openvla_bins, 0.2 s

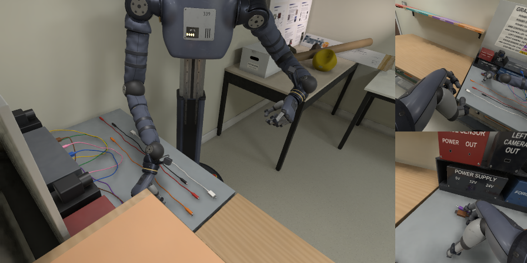R -176 295 881, 27 94 21, -69 34 -63, 72, tips 15 -12 123, 15 106 124, 7 43 74, -10 40 66, -21 39 60. L 261 -47 924, -80 45 40, 8 -58 81, 13, tips 17 -27 107, 17 -67 108, 6 -44 74, -10 -40 66, -21 -39 60. Base. Camera 786, 6 -81 -59

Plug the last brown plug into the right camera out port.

128 129 129 128 128 128 191 128 128 128 128 128 128 128 128 128 128 128 128 128 128 128 128 128 128 128 128 128 35 128 128 128 128 128 128 128 128 128 128 128 128 128 128 128 128 128 128
